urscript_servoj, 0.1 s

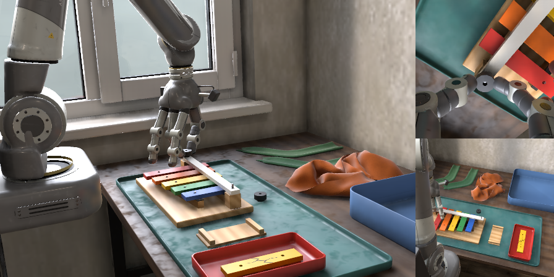R joints 7 7 32 129 -20 53 160, 416 153 844, 0 0 -100, -82 -57 0, 21, tips 0 -23 175, 30 94 176, 0 21 178, -30 95 176. Torso joints 605. Camera 22 -1067 1197, 34 91 -25, 93 -36 -5
servoj([0.1230, 0.1303, 0.5558, 2.2469, -0.3415, 0.9195, 2.7902])
rq_move(220)
set_thumb([0.000, -0.023, 0.175])
set_index([0.030, 0.094, 0.176])
set_middle([0.000, 0.021, 0.178])
set_ring([-0.030, 0.095, 0.176])
set_torso([0.605])

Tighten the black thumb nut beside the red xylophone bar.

servoj([0.1424, 0.1265, 0.5724, 2.2469, -0.3414, 0.9245, 2.9059])
rq_move(245)
set_thumb([0.000, -0.004, 0.168])
set_middle([0.000, -0.008, 0.164])
